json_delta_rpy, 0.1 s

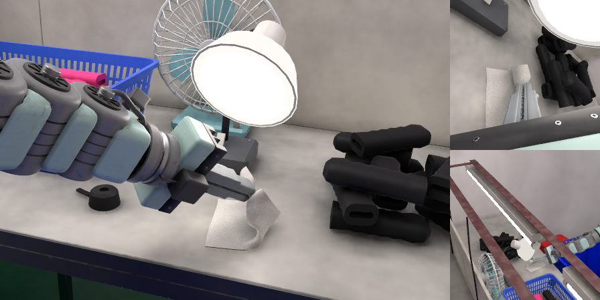R 618 -300 55, 68 -54 -49, 12 -58 80, 2. Camera 48 -402 355, 90 20 -39, 25 -97 6

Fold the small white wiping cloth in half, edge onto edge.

{"arm": {"position": {"x": 0.8, "y": 8.5, "z": -6.0}, "rotation": {"roll": -0.6, "pitch": -0.3, "yaw": 0.0}, "grip": 0.04}}
